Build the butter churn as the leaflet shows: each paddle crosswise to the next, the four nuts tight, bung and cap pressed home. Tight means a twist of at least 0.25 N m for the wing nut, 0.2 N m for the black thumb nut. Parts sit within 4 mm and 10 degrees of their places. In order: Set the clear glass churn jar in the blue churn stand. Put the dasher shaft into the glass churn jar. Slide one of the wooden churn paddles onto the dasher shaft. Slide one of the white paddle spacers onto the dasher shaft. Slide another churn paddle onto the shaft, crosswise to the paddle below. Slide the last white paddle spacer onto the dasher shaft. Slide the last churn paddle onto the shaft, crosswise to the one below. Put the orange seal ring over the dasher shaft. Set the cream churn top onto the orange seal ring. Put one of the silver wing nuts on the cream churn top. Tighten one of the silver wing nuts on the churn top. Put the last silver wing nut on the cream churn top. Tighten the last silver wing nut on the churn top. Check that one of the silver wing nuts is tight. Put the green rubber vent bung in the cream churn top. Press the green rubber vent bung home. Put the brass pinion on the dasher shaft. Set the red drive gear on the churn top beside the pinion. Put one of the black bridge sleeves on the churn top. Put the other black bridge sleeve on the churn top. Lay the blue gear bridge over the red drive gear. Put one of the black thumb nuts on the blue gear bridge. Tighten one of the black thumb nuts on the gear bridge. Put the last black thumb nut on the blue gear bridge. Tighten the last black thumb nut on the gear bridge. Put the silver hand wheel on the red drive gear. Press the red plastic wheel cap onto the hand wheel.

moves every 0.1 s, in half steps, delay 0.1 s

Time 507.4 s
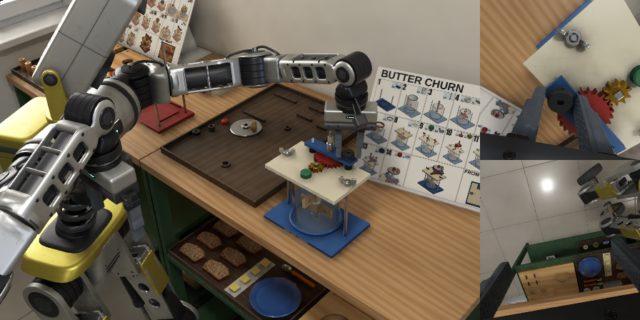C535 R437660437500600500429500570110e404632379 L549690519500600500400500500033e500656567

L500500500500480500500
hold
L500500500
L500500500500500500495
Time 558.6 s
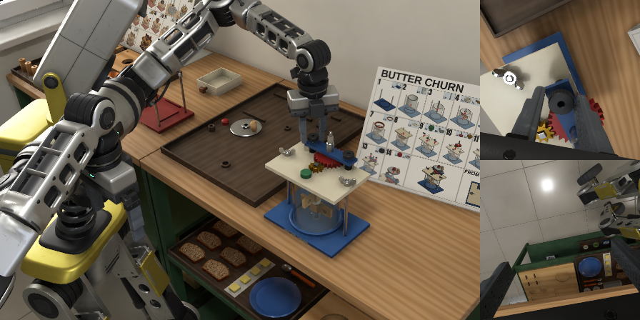C535 R437660437500600500429500570110e404633380 L531690538499600501595500532034e482621589

L500498500501402498500
L498500499501402498500e496488494
L500500500500400500500
L500502500500400500500
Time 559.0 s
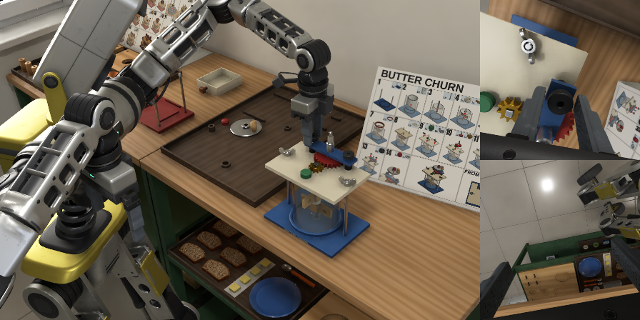C535 R437660437500600500429500570110e404633380 L531690538500600500547500588034e481618587

L500500500500402500500
L500500500500402500500e497492497
L500500500500402500500e502506505
L500500500500402500500
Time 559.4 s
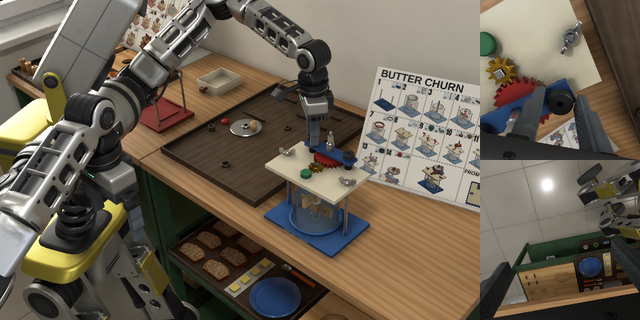C535 R437660437500600500429500570110e404633380 L531690538500600500473500596034e481616586

L500500500500402500500e500500500
L500500500501400498500e499502502
L499502502500400500500
L500500500500402500500e500500500
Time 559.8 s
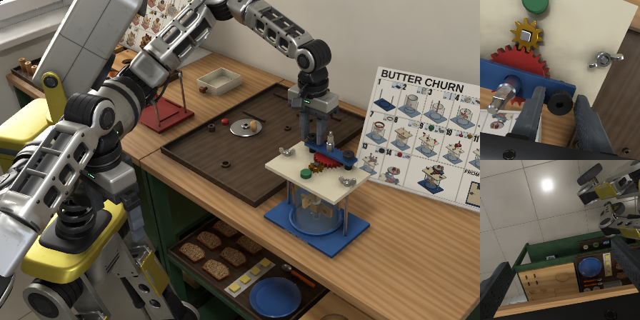C535 R437660437500600500429500570110e404633380 L531690538500600500414500551034e481616586

L501498498500404500500
L500500500500432500500
L500500500501472498500
L500500500500494500500
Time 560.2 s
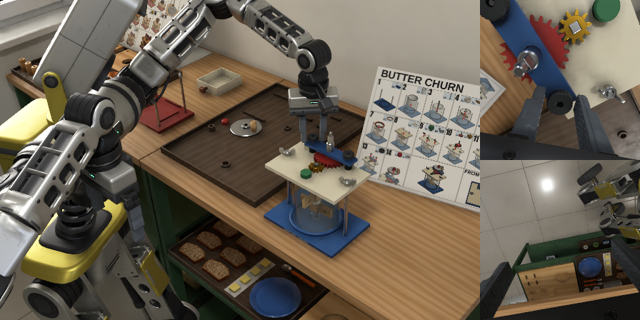C535 R437660437500600500429500570110e404633380 L531690538500600500400500495034e480615585

hold
L500500500500500500495
hold
L500500500500500500495
